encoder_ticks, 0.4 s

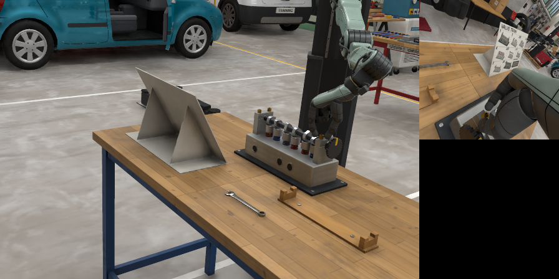R joints -8 65 30 -36 -106 103, 796 -28 1047, 1 0 -100, -21 -98 0, 8, tips 20 37 148, 21 75 150, 8 54 78, -13 51 70. Torso joints 703. Base. Camera 2314 -58 1549, -92 -20 -35, -23 97 7
1962,2789,2394,1637,843,3218,8,20,37,148,21,75,150,8,54,78,-13,51,70,703,0,0,2048

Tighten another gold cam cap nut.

1960,2744,2488,1623,837,3140,10,20,35,148,21,75,150,8,54,87,-13,49,78,703,0,0,2048
